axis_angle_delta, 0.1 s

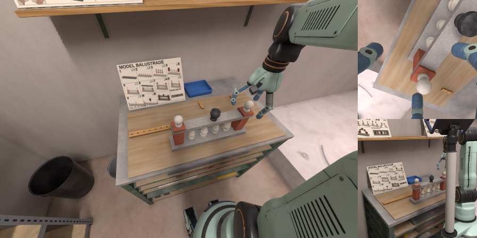R 323 -161 313, 1 1 -100, 100 1 1, 98, tips 0 -57 147, 49 28 147, -49 29 147. Base. Head -14 50. Camera 47 191 646, 62 -16 -77, -24 -97 0

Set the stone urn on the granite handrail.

position: -2.7 -3.9 0.5; rotation: -0.77 0.63 -0.03 0.6; gripper: 11.9; thumb: 0.0 -1.5 0.0; index: 1.3 0.8 0.0; middle: -1.3 0.7 0.0
base: 0.0 0.0 0.0
head: 0.0 0.1
